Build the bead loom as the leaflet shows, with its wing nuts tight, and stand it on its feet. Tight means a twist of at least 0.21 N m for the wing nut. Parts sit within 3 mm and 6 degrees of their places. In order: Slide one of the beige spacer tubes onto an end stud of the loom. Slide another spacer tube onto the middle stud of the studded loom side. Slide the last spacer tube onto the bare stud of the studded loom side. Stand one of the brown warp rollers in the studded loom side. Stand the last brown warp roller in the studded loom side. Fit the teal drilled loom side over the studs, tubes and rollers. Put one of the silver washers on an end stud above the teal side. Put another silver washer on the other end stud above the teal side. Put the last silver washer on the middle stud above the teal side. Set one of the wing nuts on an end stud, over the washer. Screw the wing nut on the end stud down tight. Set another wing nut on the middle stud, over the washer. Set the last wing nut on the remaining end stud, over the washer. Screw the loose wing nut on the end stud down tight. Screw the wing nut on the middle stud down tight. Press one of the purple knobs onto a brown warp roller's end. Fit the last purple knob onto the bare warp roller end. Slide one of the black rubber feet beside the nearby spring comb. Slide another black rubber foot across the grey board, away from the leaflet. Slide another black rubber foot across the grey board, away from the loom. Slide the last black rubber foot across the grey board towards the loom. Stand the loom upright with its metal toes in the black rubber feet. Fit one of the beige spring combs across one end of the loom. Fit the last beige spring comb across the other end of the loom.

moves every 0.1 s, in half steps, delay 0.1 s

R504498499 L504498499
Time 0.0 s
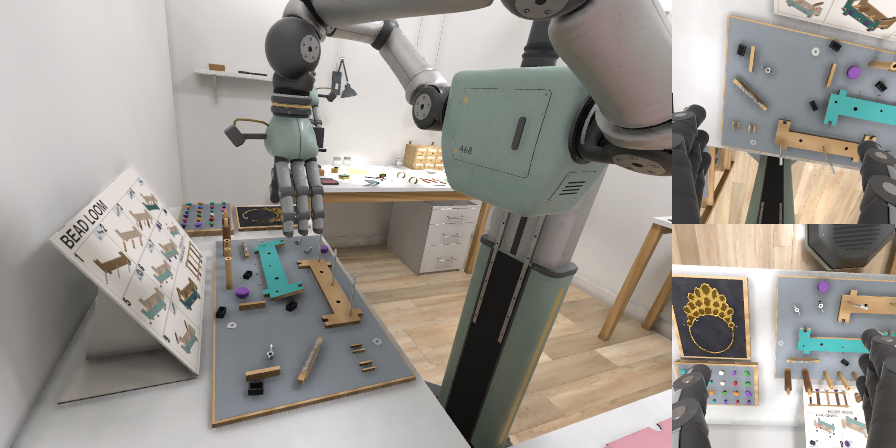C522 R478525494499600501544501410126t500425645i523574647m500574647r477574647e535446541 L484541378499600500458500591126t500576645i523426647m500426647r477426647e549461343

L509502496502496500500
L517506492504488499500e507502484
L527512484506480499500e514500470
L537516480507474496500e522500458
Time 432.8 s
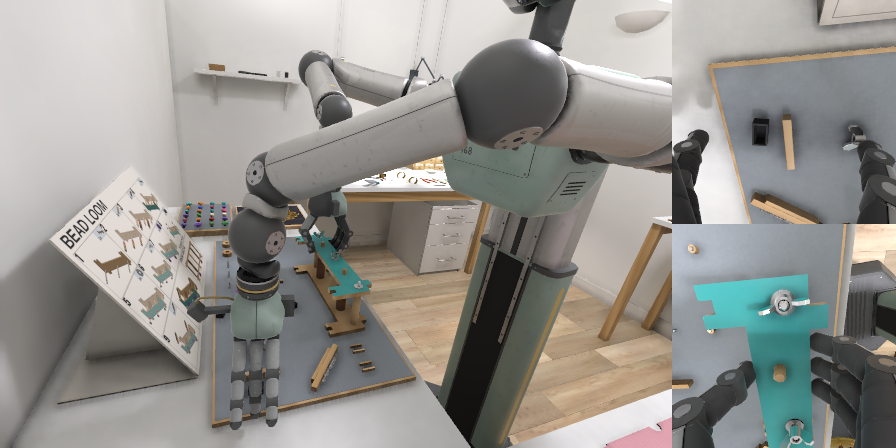C522 R500582432500600499593500537044t500468645i523530646m500530647r477530647e487479497 L478601352500600500485500599126t500576645i523399630m500426647r477398629e543492337

Rt500503500i500498500m500498500r500498500 L501502506
L500502508
Rt500502500 L500502508
Ri500499500 L501500506
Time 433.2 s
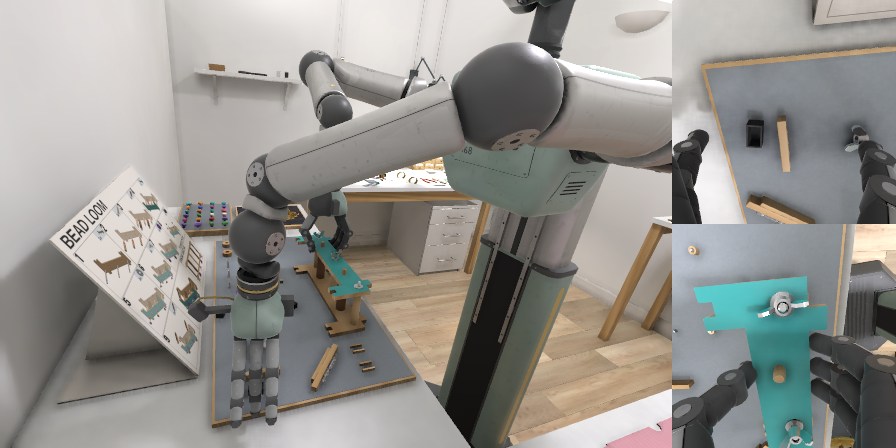C522 R500582433500600499593501537043t500469645i523529647m500529647r477530647e487479498 L477602353500600500485500599126t500576645i523399630m500426647r477398629e542492338

Rm500499500
Rt500502500
Rt500501500i500501500m500500499r500500499
Rm500500499
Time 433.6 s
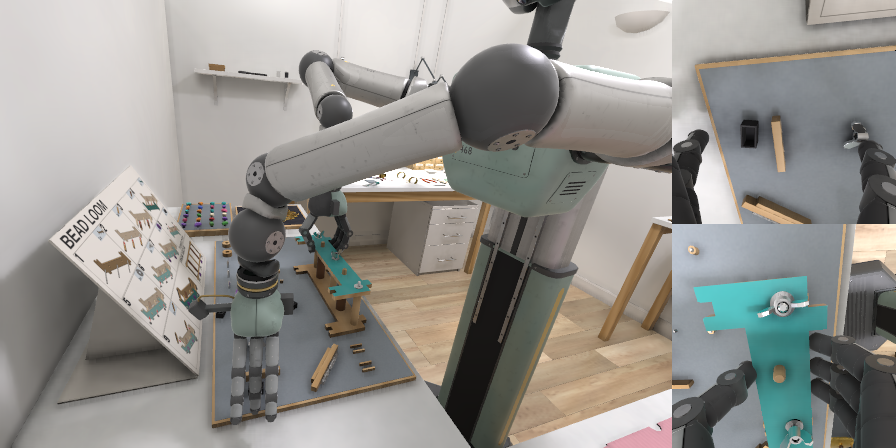C522 R500582433500600499593501536044t500468645i523529647m500530647r477530647e487479498 L477602354500600500485500599126t500576645i523399630m500426647r477398629e542493339

hold
Rt500503500i500499500
Rt500506499i500497499m500497500r500497500
Rt500509498i500495499m500495500r500495500
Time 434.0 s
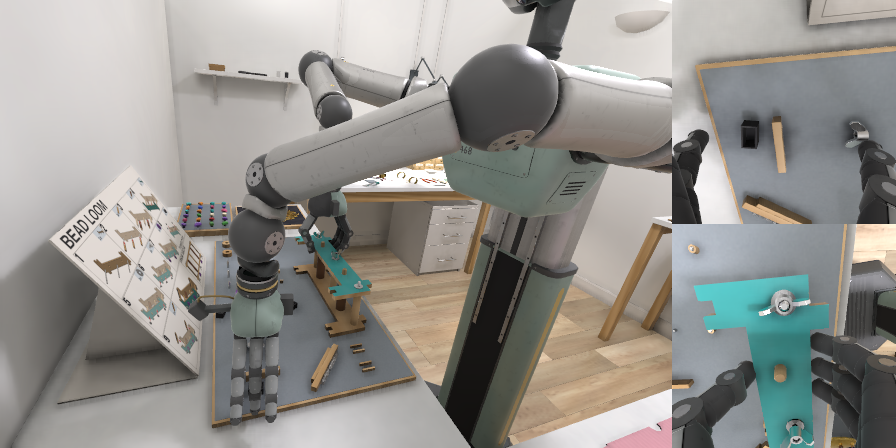C522 R500582432500600499593501537045t500468645i523530647m500531646r477531646e487479497 L477602354500600500485500599126t500576645i523399630m500426647r477398629e542493339

Ri500496499m500496500
Rt500505499
Rt500503500i500498500r500498500
Ri500499500m500498500
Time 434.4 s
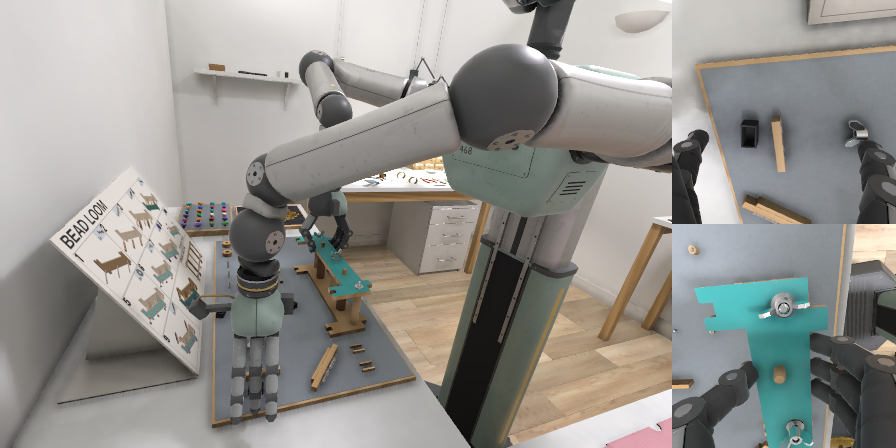C522 R500582433500600499593501537042t500469644i523529646m500529646r477529646e487479498 L477602354500600500485500599126t500576645i523399630m500426647r477398629e542493339

Rt500502500m500499500r500498500
Rt500502500r500498500
Rt500501500i500500501m500499500r500499500 L502494500
L503490497500494500500
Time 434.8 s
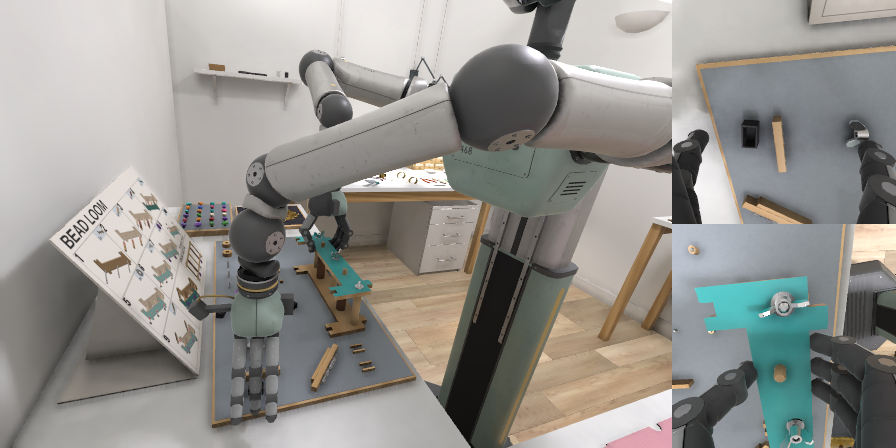C522 R500582432500600499593500536044t500468645i523529646m500530646r477530647e487479498 L477602354500600500485500599126t500576645i523399630m500426647r477398629e542493339

Rm500499500r500499500 L503488497500488502500
Rt500503500i500499500 L504492499500486502500
L504496499500486500500
L504498501500490500500
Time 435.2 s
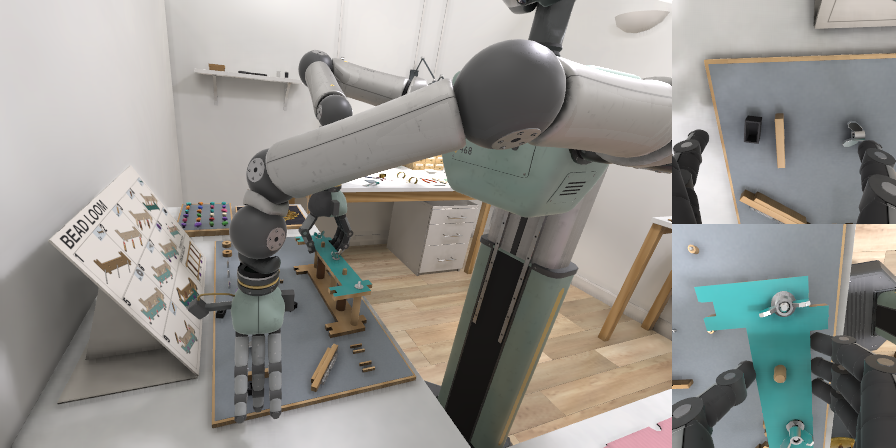C522 R500582432500600499593500537045t500468645i523530647m500530646r477530647e487479497 L477600354499600500477500597126t500576645i523399630m500426647r477398629e543492338

Ri500499499
hold
hold
Rt500502500m500499500 L504502499
L504506499
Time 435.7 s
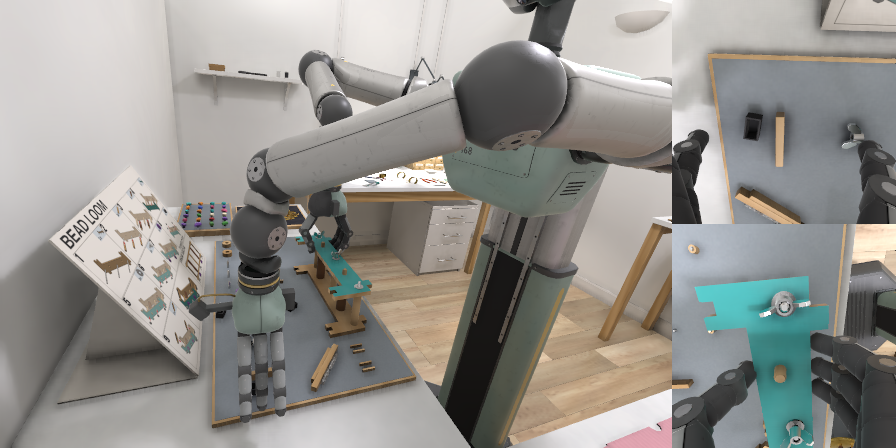C522 R500582432500600499593500537045t500468645i523530646m500530646r477530647e487479497 L477600354499600500474500597126t500576645i523399630m500426647r477398629e543492337

L504506499
Rt500503499 L501504504
L497504523
L492504541
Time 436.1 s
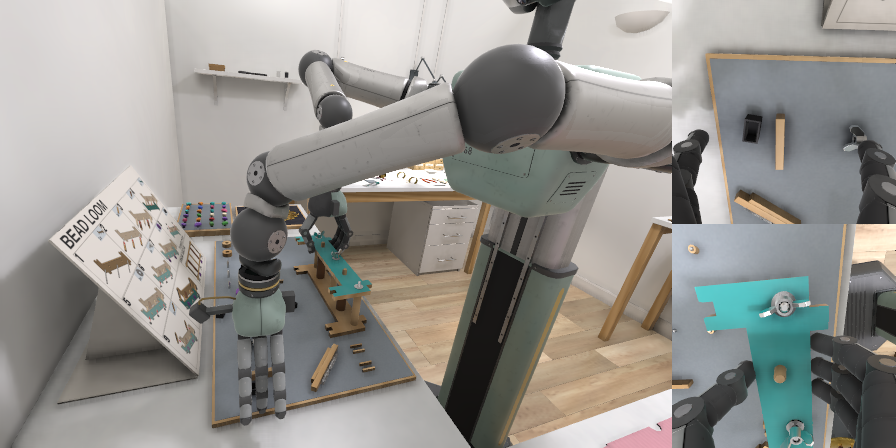C522 R500582432500600499593500537045t500468645i523530646m500530646r477530647e487479497 L477601355499600500474500597126t500576645i523399630m500426647r477398629e542493339

Rt500504500m500498500 L493500534
Rt500505500i500498500r500498500 L498492517
Rt500505499i500497500m500497500r500497499 L500484502
Ri500498500m500498500 L502478500
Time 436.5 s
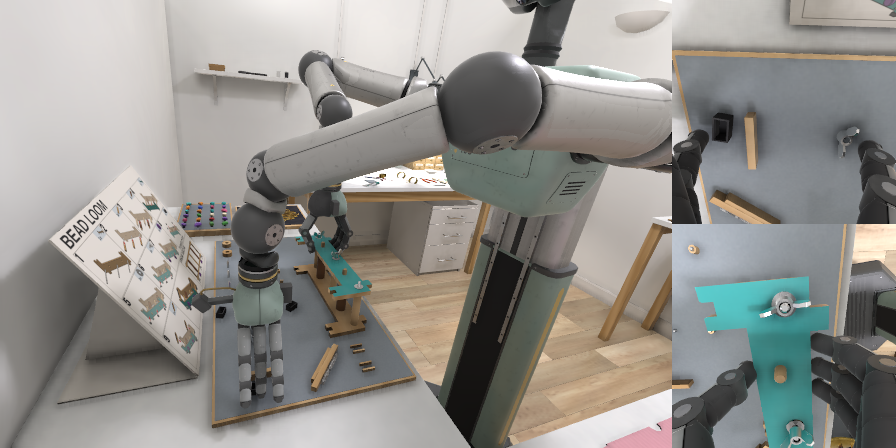C522 R500582432500600499593500537044t500468645i523530646m500530646r477530647e487479497 L476601360499600500474500597126t500576645i523399630m500426647r477398629e541494342

Rt500503499i500497500m500497500r500497500 L504484499
Ri500498500m500498500
Rt500502500r500498500
Rt500502500i500499500m500499500r500499500
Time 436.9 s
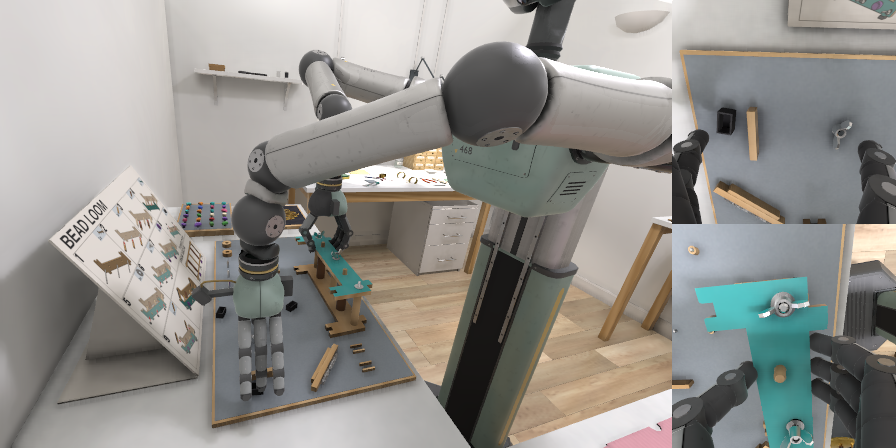C522 R500582432500600499593500536044t500468644i523529646m500530647r477530647e487479497 L476599361499600500474500597126t500576645i523399630m500426647r477398629e541492342

Rt500502500i500500501
Ri500499500m500499500r500499500
Ri500499500
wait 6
Rt500503500 L502496500t500498500i500499499m500502500
Rt500504500r500498500 L502494502t500494500m500505500
L501494504500502500500t500491500m500508500
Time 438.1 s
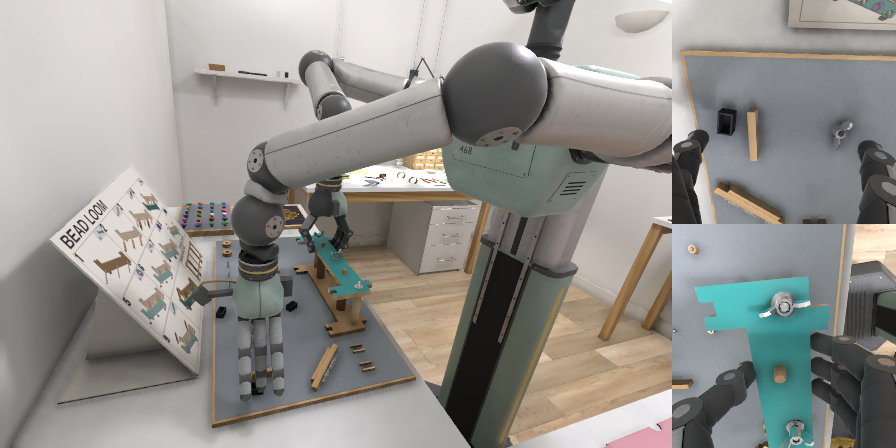C522 R500582432500600499593500537045t500468645i523530647m500530647r477530647e487479497 L475598360499600500474500597126t500575645i523399631m500427647r477398629e541492342

L501494506500504500500t500490500m500510500
Rt500503500 L502494508500506500500t500490500m500510500
Rt500502500r500499500 L502494510500506500500t500491500m500511500
L503496512500506500500m500511500
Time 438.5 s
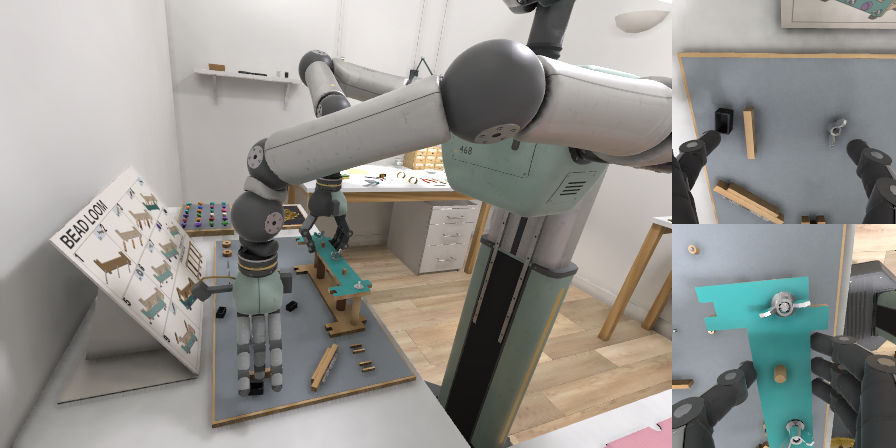C522 R500582432500600499593500537044t500468645i523530647m500530647r477530647e487479497 L475597362499600500477500597106t500563646i523399631m500439647r477398629e541491343

Ri500499500m500499500 L501496512500508500500t500494499m500511499
Rt500502500 L501498514500508500500t500494499m500511499
L501498514500508500500t500493499m500511500
L501498516500508500500t500492500m500511501
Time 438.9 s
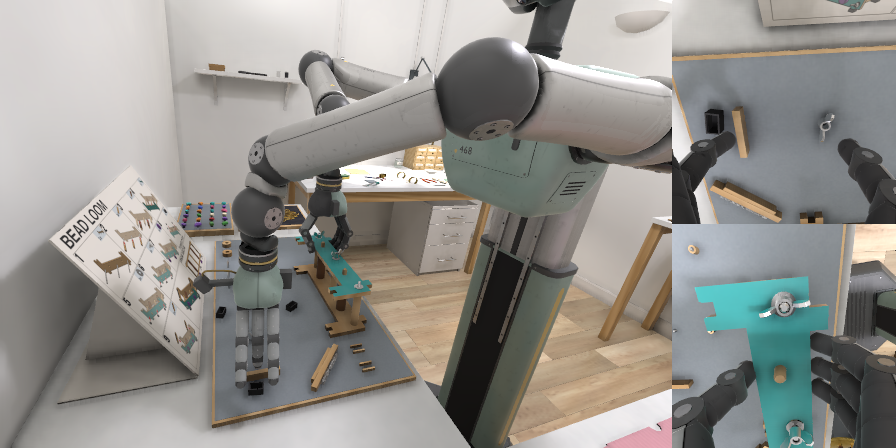C522 R500582432500600499593500537045t500468645i523530647m500530647r477530647e487479497 L475597365499600500482500598086t500556645i523399631m500453646r477398629e540491345

L500496516500508500500t500491500m500512500
L500498516500510500500t500491500i500498498m500512500
L501500514500510500500t500491500m500512500
L503500514500508500500t500491500m500512500
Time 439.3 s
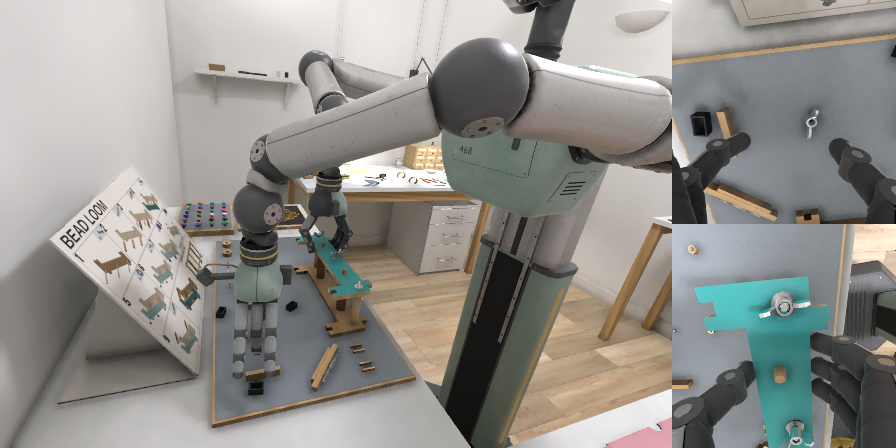C522 R500582432500600499593500537045t500467645i523530647m500530647r477530647e487479497 L474597368500600500488500599066t500548645i523399631m500465647r477398629e539490347

L501500514500508502500t500491500m500512500
L501502514500508502500t500490500m500512500
L503504512500508500500t500489500m500505500
L502504510500506500500t500489500m500505500
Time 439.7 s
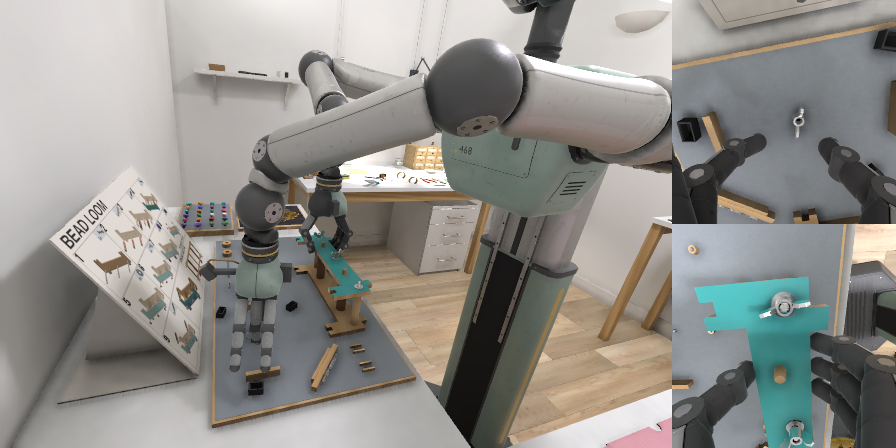C522 R500582432500600499593500537045t500467645i523530647m500530647r477530647e487479497 L474597371499600500495500600042t500539645i523400631m500479647r477398629e538490349

L502502510500506500500t500488500m500504500
L502502508500506500500t500488500
L501502506t500488500m500502500
L501504504500502500500t500497499i500498498m500506498r500501501
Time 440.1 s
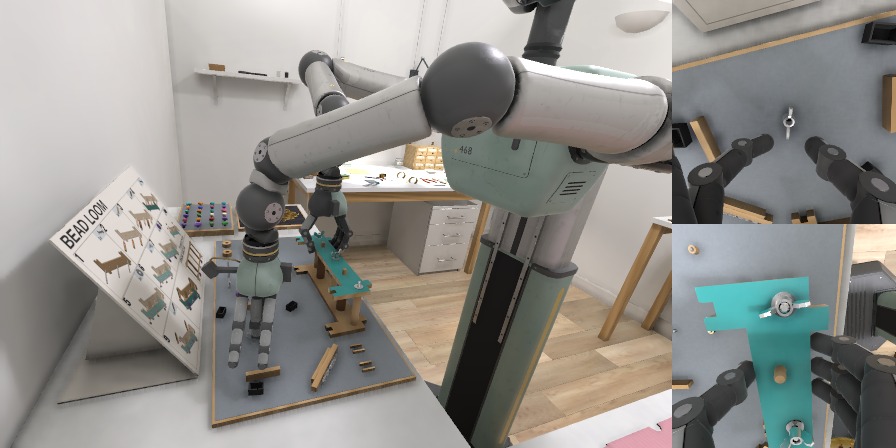C522 R500582432500600499593500537045t500467645i523530647m500530647r477530647e487479497 L474599374499600500500500600023t500524645i523400631m500484647r477398629e538491351

Lt500499500m500500499r500499500
L502500502t500497500m500499500
Lt500497499m500502499r500501500
Lt500493498i500499499m500509497r500503502
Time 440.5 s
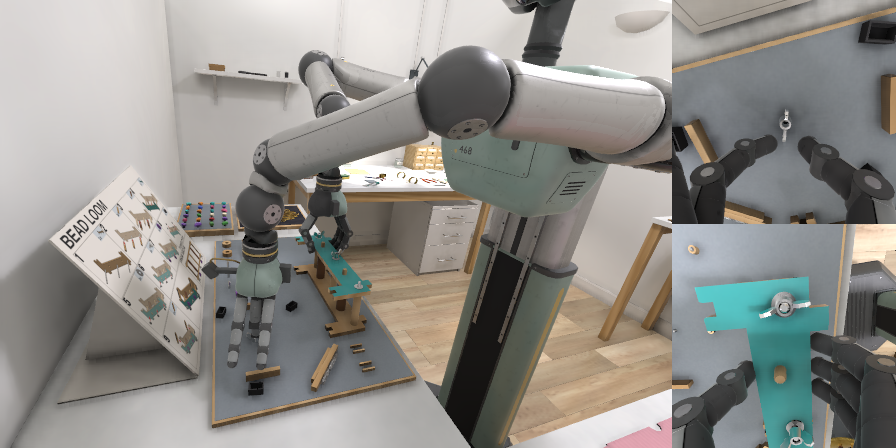C522 R500582432500600499593500537045t500467645i523530647m500530647r477530647e487479497 L473599374500600500501500600017t500520645i523401632m500485646r477398629e537492352

Lt500498500i500497497m500499501r500499499
L503500497t500498500i500497497m500501500r500497497
L505502497t500500501m500494502r500496496
L510506498i500496496r500496496
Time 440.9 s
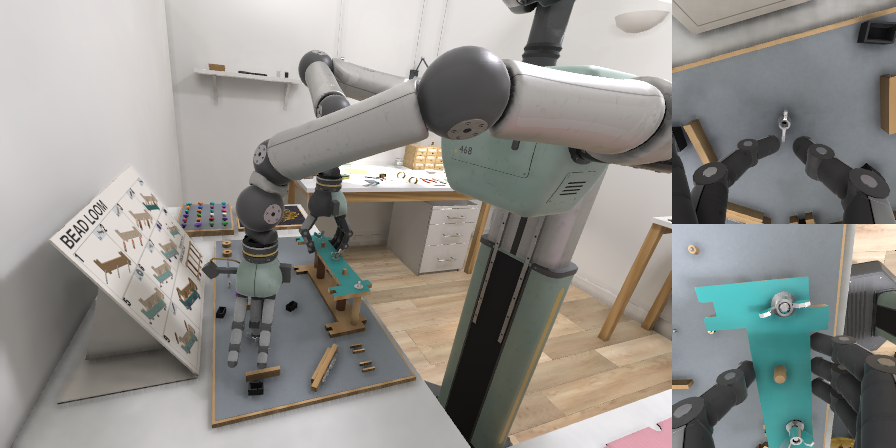C522 R500582432500600499593500537045t500467645i523530647m500530647r477530647e487479497 L473599374500600500501500600011t500517644i523401633m500488646r477401633e537492352

L508510498r500498498
L506514499
L504514499
L504510499i500496496r500495495
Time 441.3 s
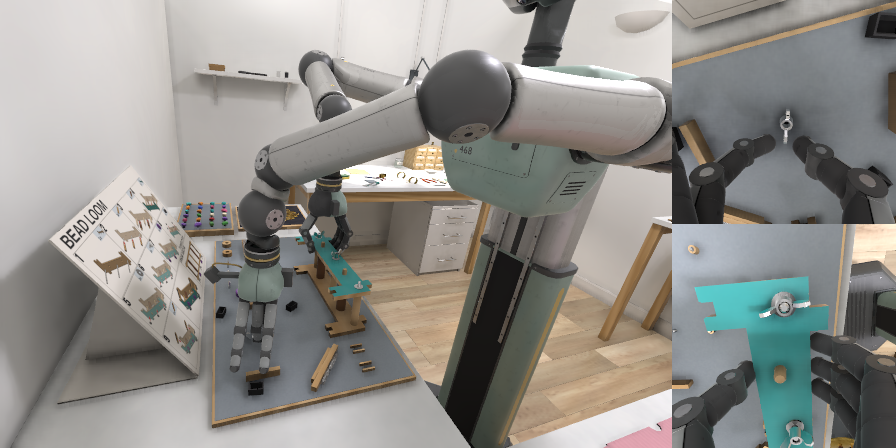C522 R500582432500600499593500537045t500467645i523530647m500530647r477530647e487479497 L474602374500600500501500600014t500517645i523402633m500485646r477403634e538493351

L504506499
L504504499
hold
Li500496496
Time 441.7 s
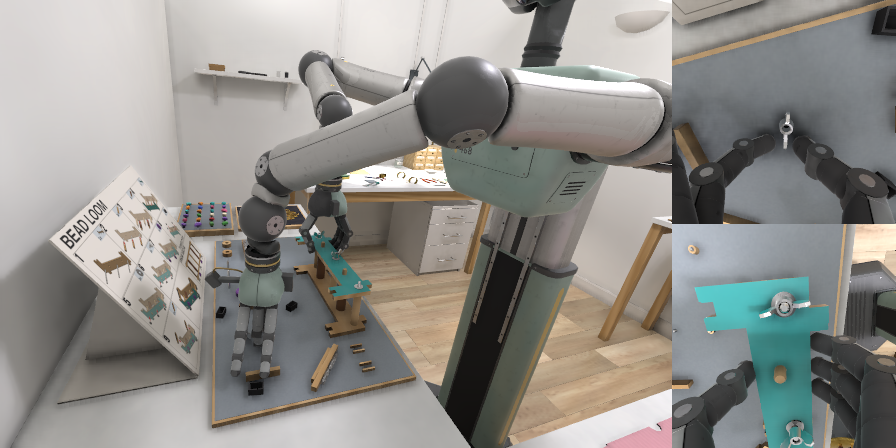C522 R500582432500600499593501537047t500466646i523531647m500531647r477531647e487479497 L475604374500600500501500600015t500517645i523402633m500485646r477402633e537494352

Rt500505499
Rt500507498i500497499m500497499r500496499
hold
Rt500508498m500496499 L502498500i500494494
Rt500510498i500496499r500495499 L500498498
Rt500509498i500496499m500496499 Li500496496
Rt500506500i500497500m500497500 L502498500i500496496
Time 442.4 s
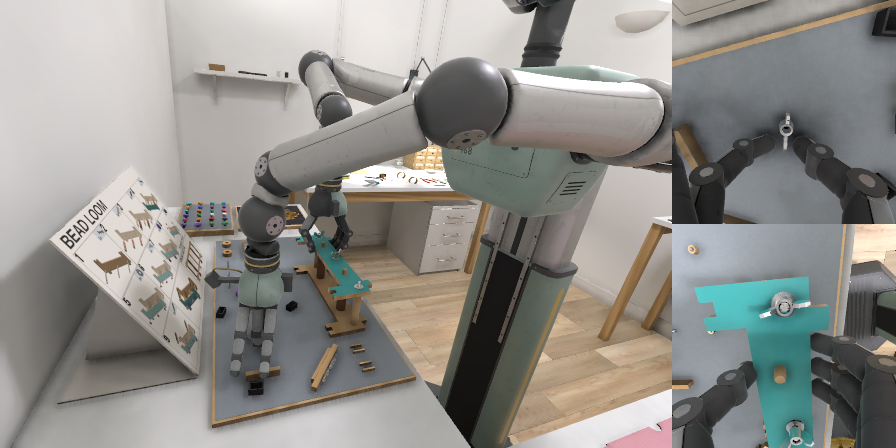C522 R500582432500600499593500536042t500470644i523529646m500530646r477530646e487479497 L474604374499600500500500600015t500517645i523401632m500485646r477402633e537494352

Rt500504500i500498500m500498500r500498500
Rt500502500i500499500 Li500496496
Rt500502500m500499500r500499500
Rt500501500i500499500 Lt500497500m500503500
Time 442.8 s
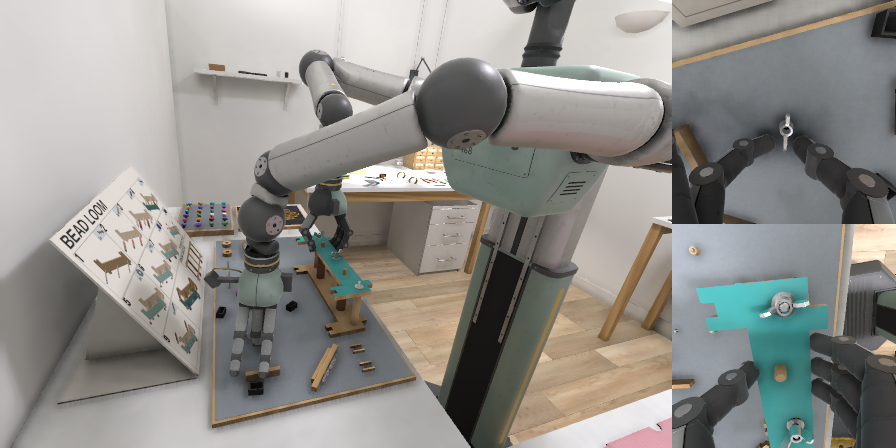C522 R500582432500600499593500536043t500469645i523530646m500530646r477530646e487479497 L474604374500600500501500600015t500517645i523402633m500485646r477402633e537495352

Ri500499500m500499500 Lt500495500m500504500
Rt500503500 Lm500505500
Rt500505499i500498500m500498500r500497500 Lt500495500m500505500
Rt500506499m500497500 Lt500495500m500505500
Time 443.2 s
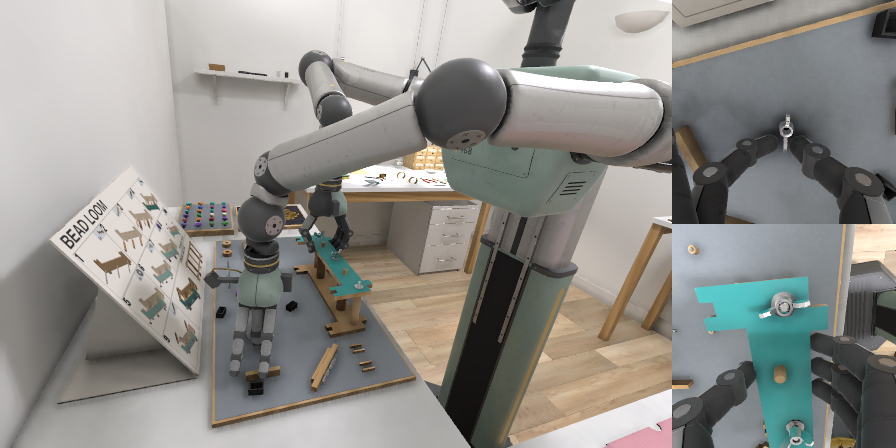C522 R500582432500600499593500537045t500468645i523530646m500530646r477530646e487479497 L474604374500600500501500600008t500513645i523402633m500488646r477402633e537494352

Rt500505499 Lt500495500m500505500
Rt500504500m500498500r500498500 Lt500495500m500505500
Rt500502500i500499500 Lt500498499m500503499
Rm500499500r500499500 Lt500495498i500498498m500508497r500498498
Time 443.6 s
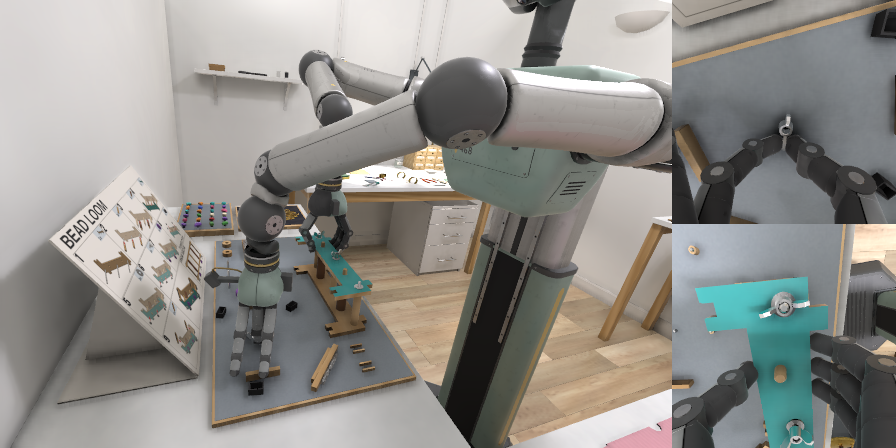C522 R500582432500600499593500536043t500469644i523530646m500530647r477530646e487479497 L474604374499600500501500600000t500509645i523402633m500492647r477402633e537494352

Rt500502500 Lt500495498i500501501r500501500
Rt500502500 Li500502502r500502501
Li500502501r500501501
Rt500503500 Li500502501
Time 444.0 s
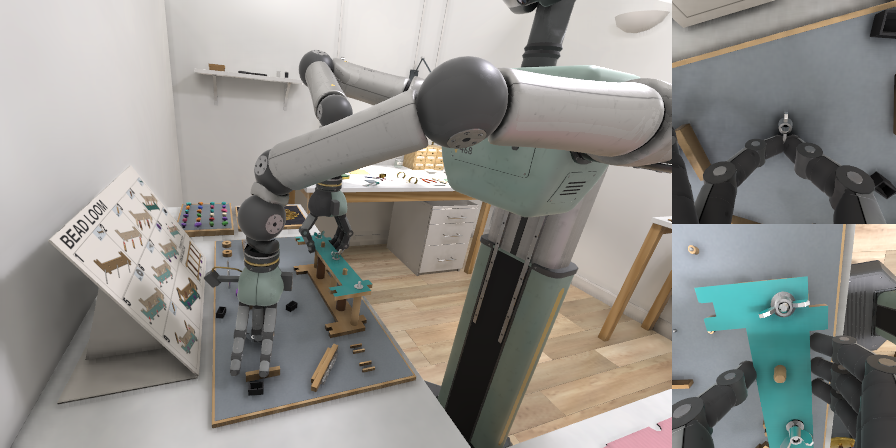C522 R500582432500600499593500537045t500468645i523530646m500530647r477530647e487479497 L474603374499600500501500600000t500508645i523404635m500495646r477407637e537494352

Li500502501r500498499
Rr500498500 Li500505503
L502494498i500506504
Rr500499500 L502476498i500506504
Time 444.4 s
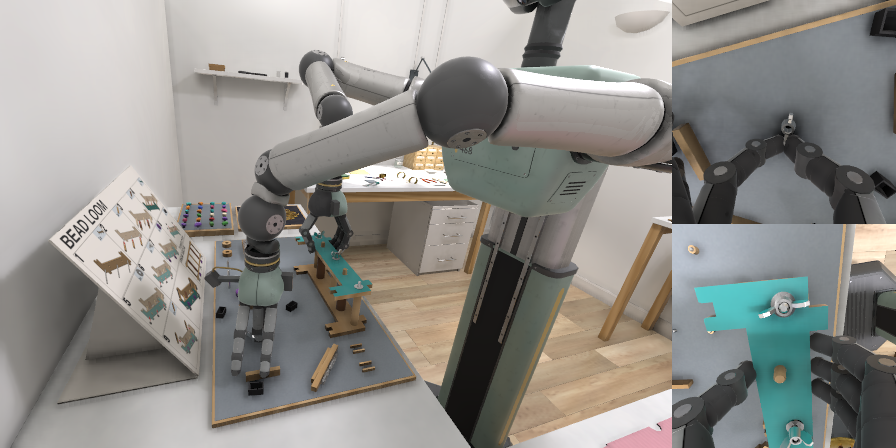C522 R500582432500600499593500537044t500468645i523530646m500530647r477530647e487479497 L474603374500600500501500600000t500508645i523408638m500495646r477406636e537494352

L508462500r500501501
Rt500502500i500499500m500499500 L517456504m500506497
L526458505498500502500
L532460505497502503500
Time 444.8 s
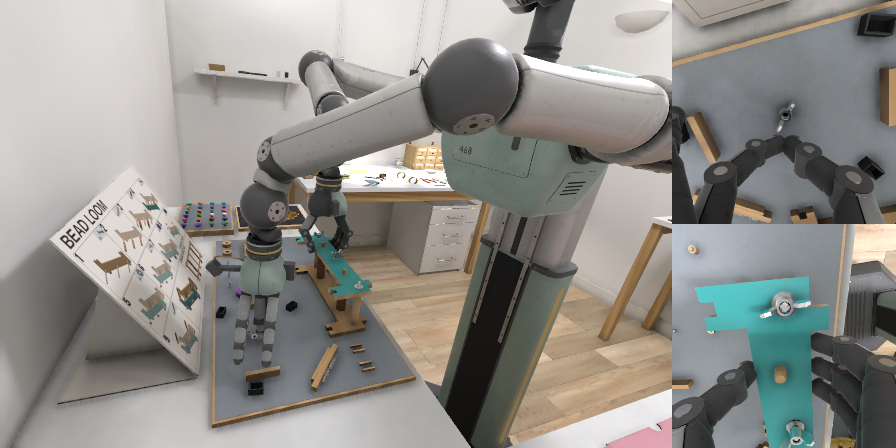C522 R500582432500600499593500537045t500468645i523530646m500530647r477531647e487479497 L476596375499600500501500600000t500507645i523413641m500495646r477407637e539487348

L534460505496500501500
L532460507496500501500t500496498m500506498
L532462507496500501500
L532462507496500501500
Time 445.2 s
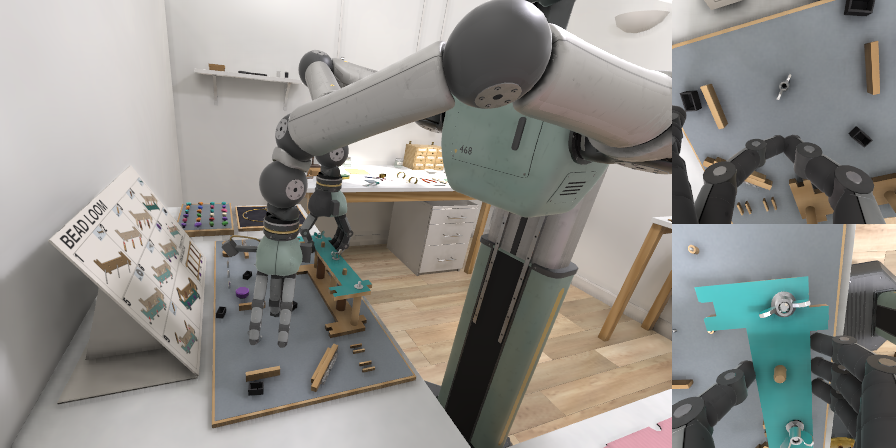C522 R500582432500600499593500537045t500467645i523530646m500530647r477530647e487479497 L483587376497600496501504600000t500507645i523413641m500495646r477407637e542480344

L532460505496500501500
L536460504496500501500
L534460505496500501500
L534462505496500501500
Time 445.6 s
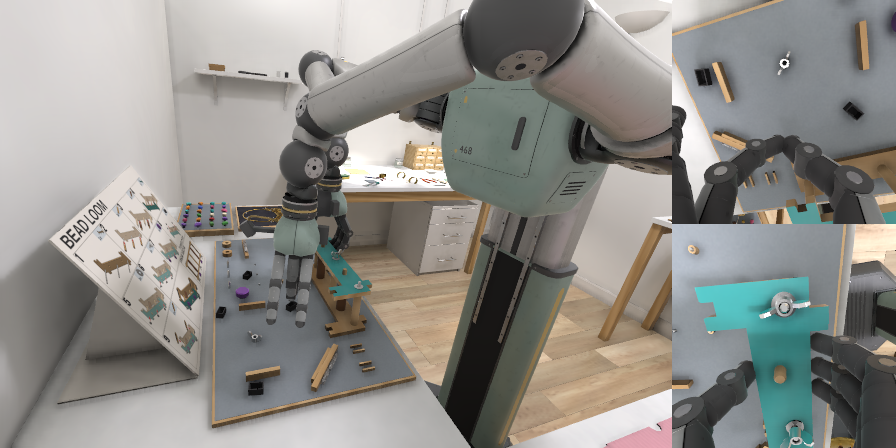C522 R500582432500600499593500537045t500467645i523530646m500530647r477530647e487479497 L489579377496600493501507600000t500507644i523413641m500495647r477407637e545473341

L539470508496500501500
L545484511
L549494516
Rt500502499 L550498516
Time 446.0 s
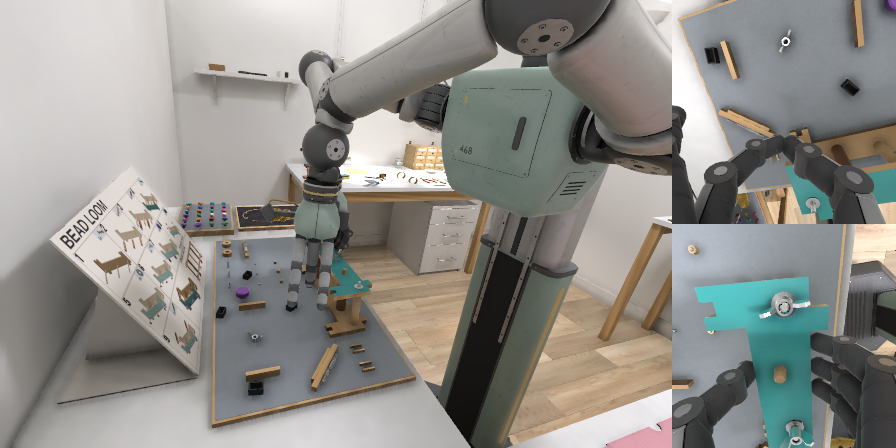C522 R500582432500600499593500537045t500467645i523530646m500530647r477530647e487479497 L497574379495599491501509600000t500507644i523413641m500495647r477407637e547469339

L550500516
L549500518
Rt500504500r500498500 L547498516
Rt500506500i500498500m500497500r500497500 L549498516
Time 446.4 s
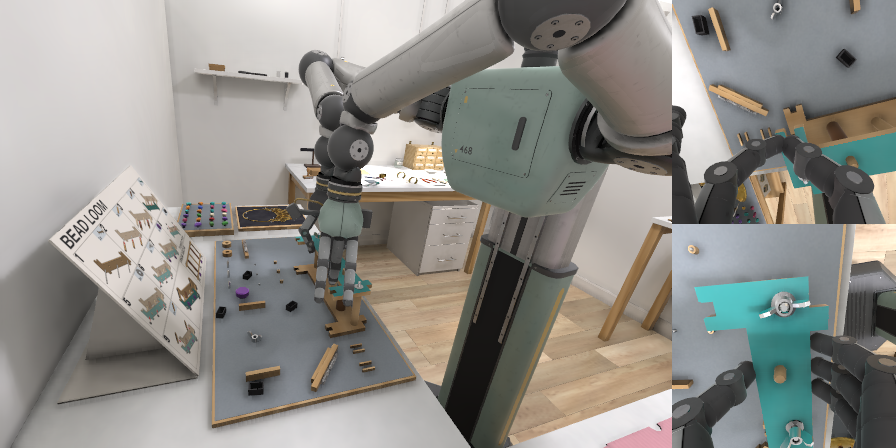C522 R500582432500600499593500537045t500467645i523530646m500530647r477530647e487479497 L508574383495599491501509600000t500507644i523413641m500495647r477407637e549468336

Rt500507499i500497499m500497499r500497499 L551500518
Rt500505499 L549502518
Rt500503500i500498500m500498500r500498500 L547502516
Rt500502500i500499500m500499500r500499500 L542504515
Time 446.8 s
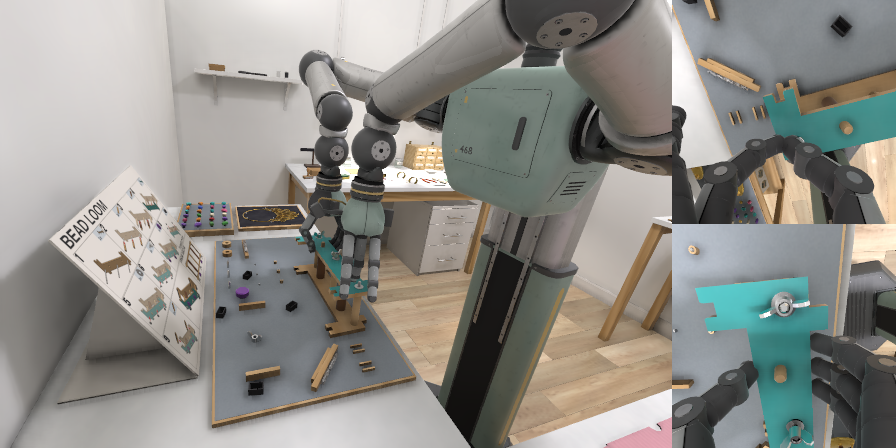C522 R500582432500600499593500536043t500469645i523529646m500530646r477530646e487479497 L518574387495599491501509600000t500507644i523413641m500495647r477407637e549468335

Rt500502500 L531504512
Rt500502500m500499500
hold
Ri500499500
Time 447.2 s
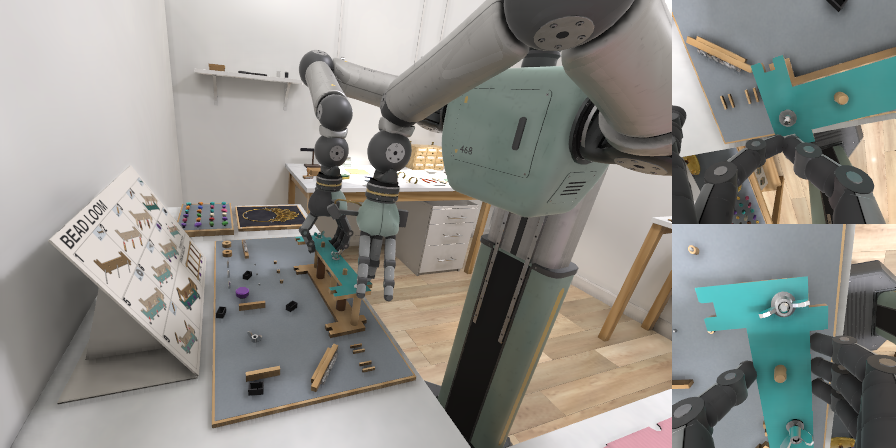C522 R500582432500600499593500537045t500468645i523530646m500530646r477530646e487479497 L523575389495599491501509600000t500507644i523413641m500495647r477407637e549469335

hold
Rt500503499 L493498495502502500500t500498499i500499499m500505497r500499499
L475498489504506499500t500503500i500493495m500499499r500496496
L451498480505510497500t500508501i500487491m500493500r500492493
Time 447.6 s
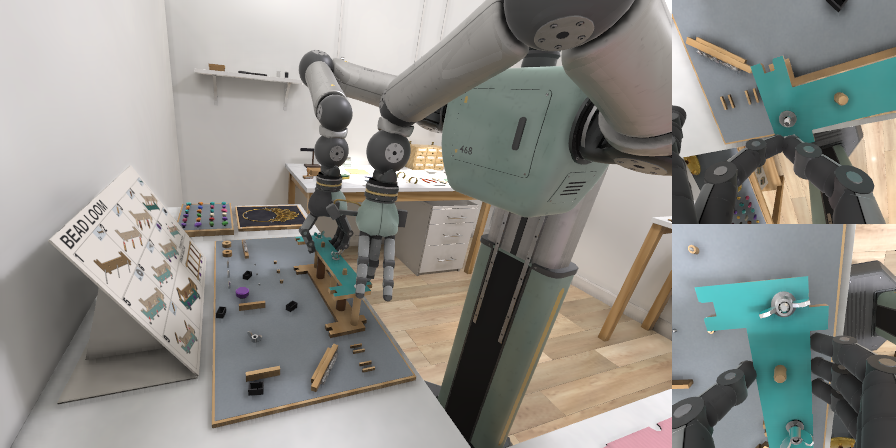C522 R500582432500600499593500537044t500468645i523530646m500530647r477530646e487479497 L521575389496600492502508600000t500507644i523413640m500494646r477407638e550469334

Rt500504500r500498500 L427498473507516496500t500509501i500486490m500491501r500490492
Rt500505500i500498500m500498500r500497500 L415500469509520496500r500492493
Rm500497500 L413506468507520496500t500504500r500494495
L415516469506520499500m500498500r500496497
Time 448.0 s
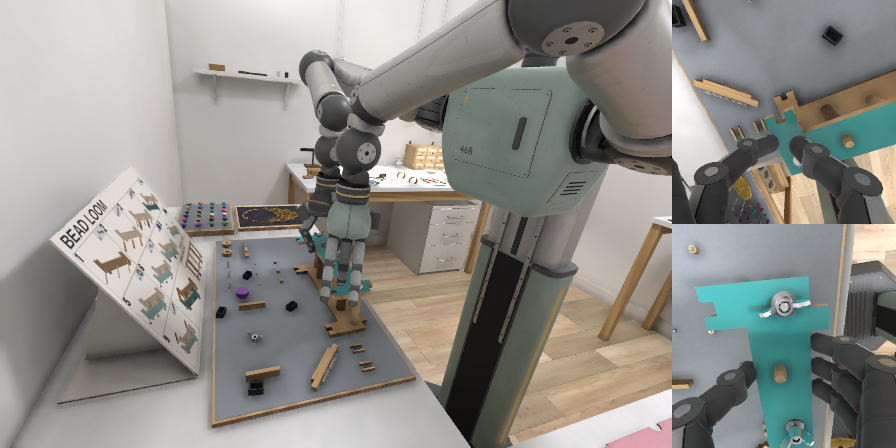C522 R500582432500600499593500537044t500469645i523530646m500530647r477530647e487479497 L505575383499600498514502599012t500515645i523399630m500486647r477401632e549471334

Rt500503499m500498500r500498500 L416532471504520499500i500499499
Ri500499500 L419544475502520500500
Rt500502500m500499500r500499500 L421552474500520502500r500499499
Rt500502500 L429552477500516502500
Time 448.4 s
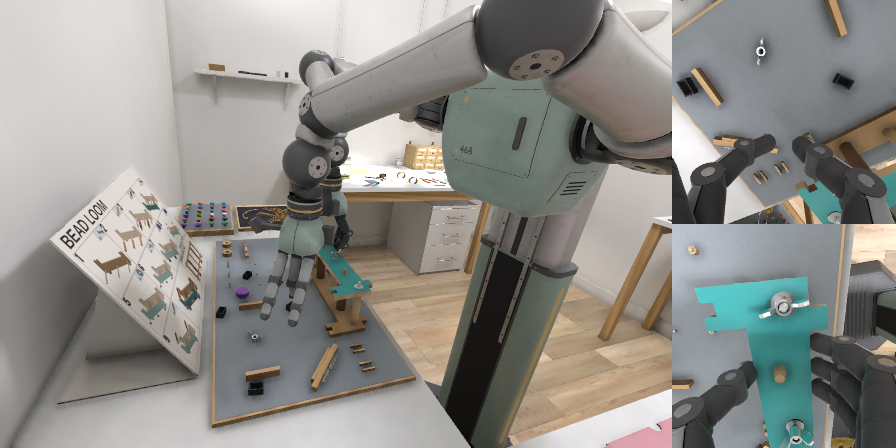C522 R500582432500600499593500536044t500469645i523530646m500530647r477530647e487479497 L487583377500600501529499596014t500516645i523398630m500485647r477399631e543479342

Ri500499500 L445548483500512502500
Rt500502500 L463544490498510502500
L478542495
L487538497
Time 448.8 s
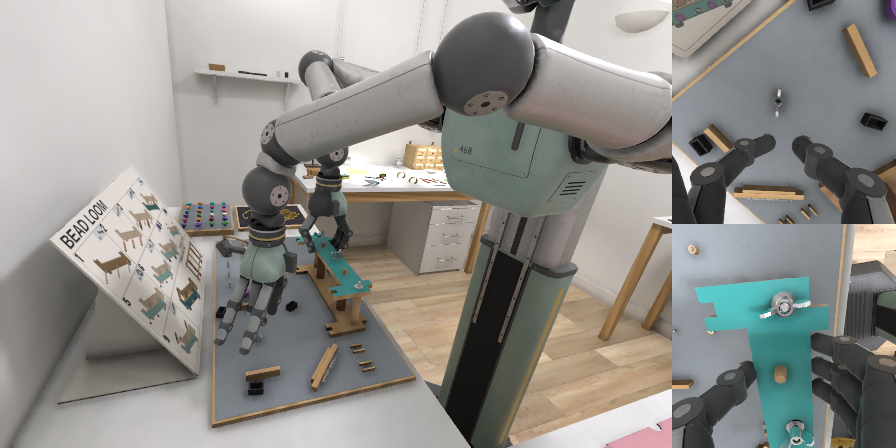C522 R500582432500600499593500537045t500468645i523530646m500530647r477531647e487479497 L476593374500600501537499593014t500516645i523399630m500485647r477399631e539485349

L493528497
L498516498
hold
L504500499
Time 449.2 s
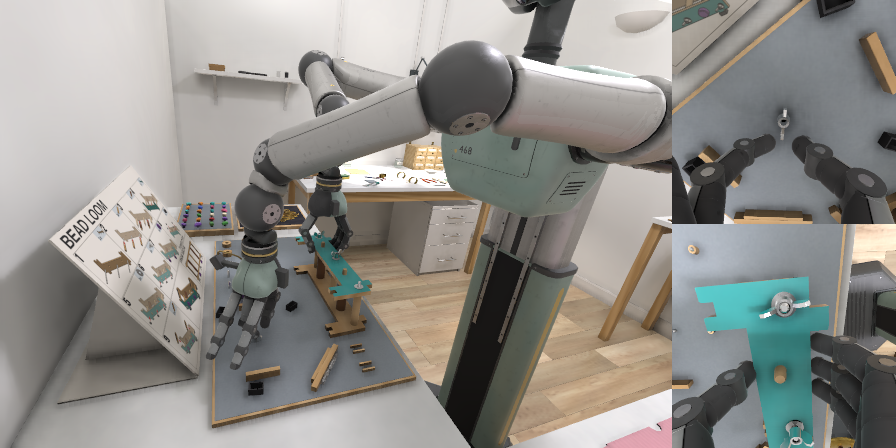C522 R500582432500600499593500537045t500468645i523530646m500530647r477530647e487479497 L473599374500600500538500593014t500516645i523399630m500485647r477399631e538491352

hold
hold
L504500499
L504504499
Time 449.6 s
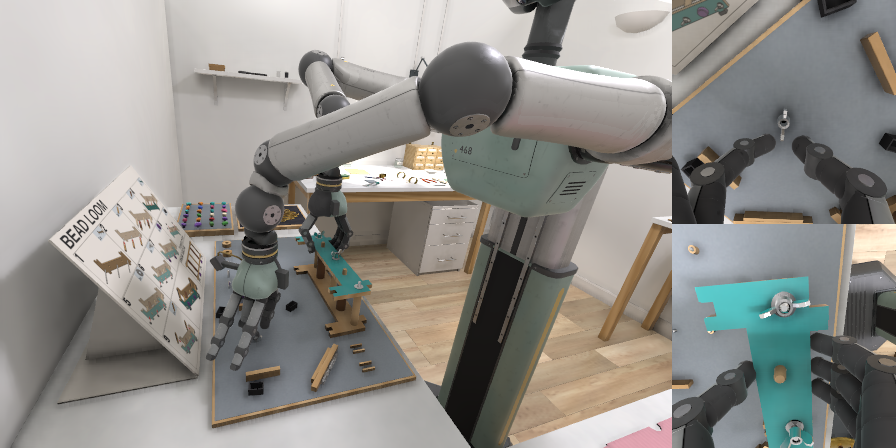C522 R500582432500600499593500537045t500468645i523530646m500530647r477530647e487479497 L474599374500600500538500593014t500516645i523399630m500485647r477399631e538491352

L504508499500502500500
L504510499
L502512498500502500500
L502512498
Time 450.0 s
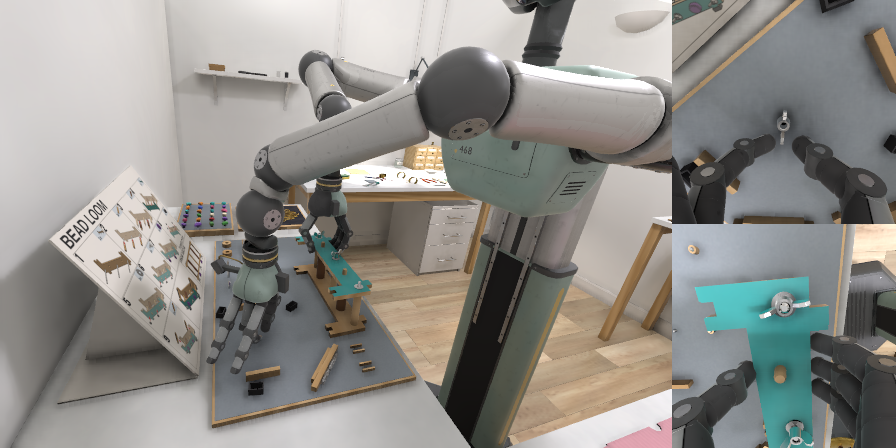C522 R500582432500600499593500537045t500468645i523530646m500530647r477530647e487479497 L474601374500600500539500592014t500516645i523399630m500485647r477399631e537492352

L502510500500502502500
L504506499
L503502497500502500500
L504500499
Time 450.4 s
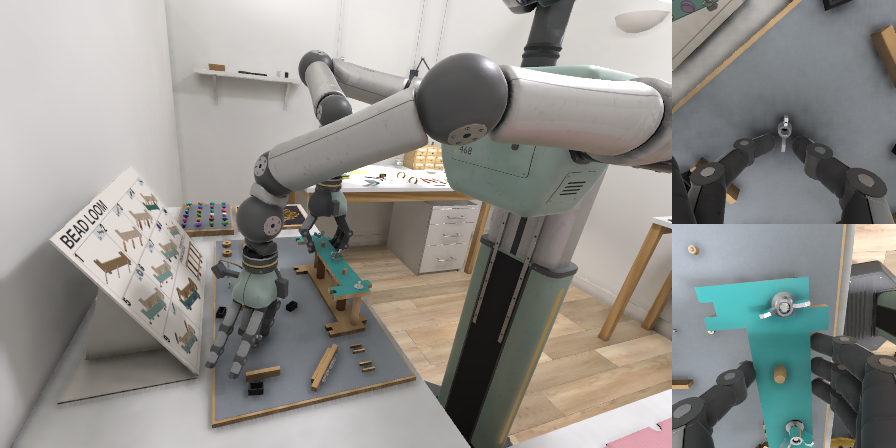C522 R500582432500600499593500537045t500468645i523530646m500530647r477530647e487479497 L473604373499600500540500592014t500516645i523399630m500485647r477399631e537493352

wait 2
Lt500498500m500502500
Lt500495500m500506500
hold
Lt500495500m500506500
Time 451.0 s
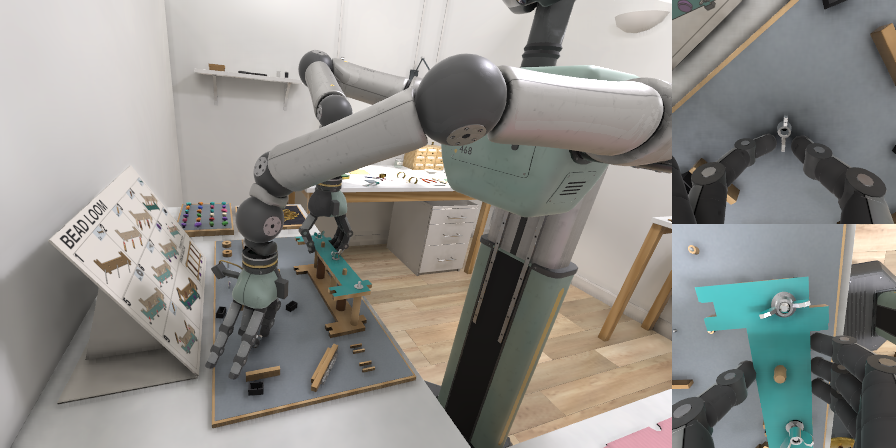C522 R500582432500600499593500537045t500468645i523530646m500530647r477530647e487479497 L474604373500600500540500592009t500514645i523399630m500488647r477399631e537493353

Lt500495500m500506500
Lt500495500m500506500
Lt500495500
Lt500497499i500500499m500506498r500499499
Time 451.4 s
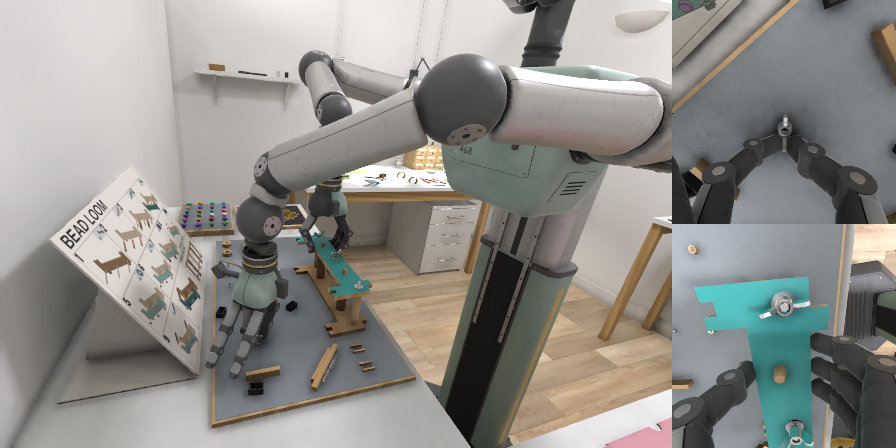C522 R500582432500600499593500537045t500468645i523530646m500530647r477530647e487479497 L474604373500600500540500592000t500510645i523399630m500493648r477399631e537493353

Lt500496498i500501501m500506497r500501501
Rm500499500 Lt500497499i500501501
Lm500505498r500501501
Rt500502500r500499500 Lt500497499i500501500r500501501
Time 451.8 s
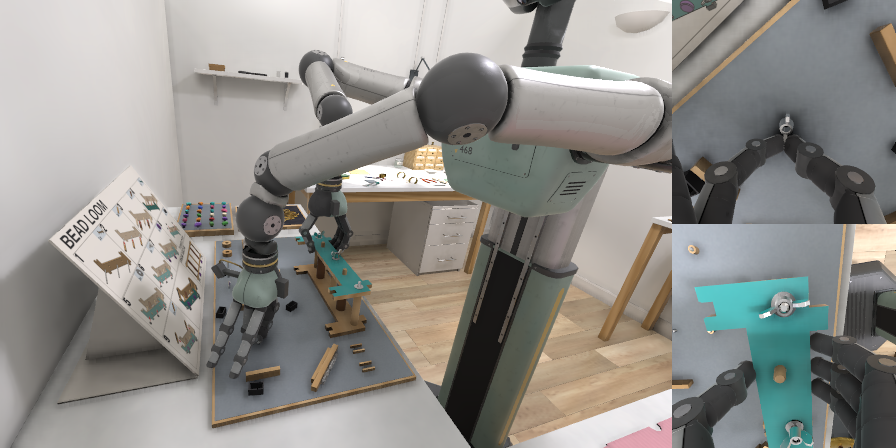C522 R500582432500600499593500537045t500467645i523530646m500530647r477530647e487479497 L474603373499600500540500592000t500508645i523401632m500494647r477400632e537493352

Rt500499500i500502500m500502500r500501500
Rt500495500i500506500m500506500r500506500 Lr500501501
Rt500493500i500509500m500508500r500508500 Li500503502r500501501
Rm500507500r500507500
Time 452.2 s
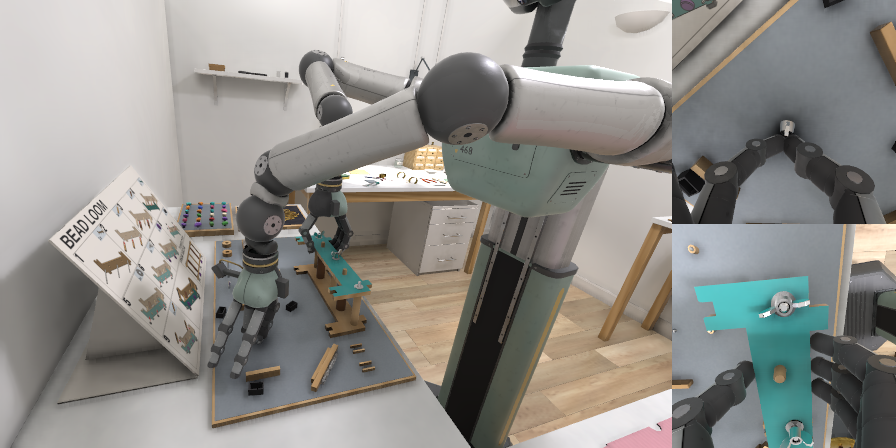C522 R500582432500600499593500537050t500465645i523533646m500533647r477533647e487480497 L474603373500600500540500592000t500507645i523402633m500496646r477401632e537493353

Rt500495500 Li500502502m500503499
Li500501501
hold
Rr500501500
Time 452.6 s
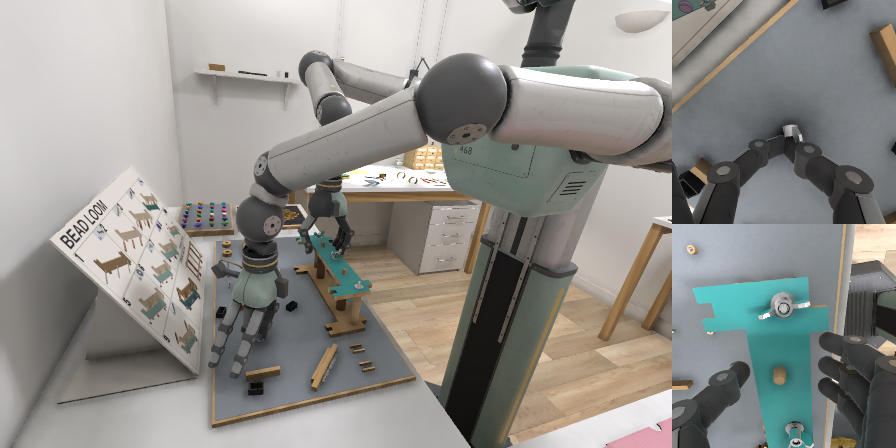C522 R500582432500600499593500537061t500460645i523539646m500538647r477538647e487480497 L474603373500600500540500592000t500507644i523405635m500497646r477401633e537493353

hold
hold
Lt500499500m500501500
Lt500504500i500497498m500495500r500498498
